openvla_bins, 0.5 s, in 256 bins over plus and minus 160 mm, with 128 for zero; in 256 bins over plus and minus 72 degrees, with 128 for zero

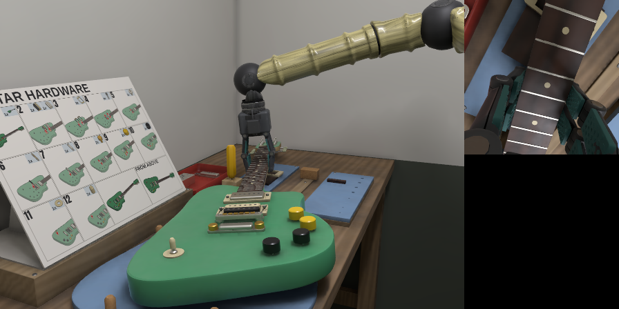R 75 27 1225, 12 97 21, 98 -8 -18, 48. Base. Camera 379, 0 -97 -24

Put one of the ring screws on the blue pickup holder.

142 127 126 128 133 130 87 128 128 128
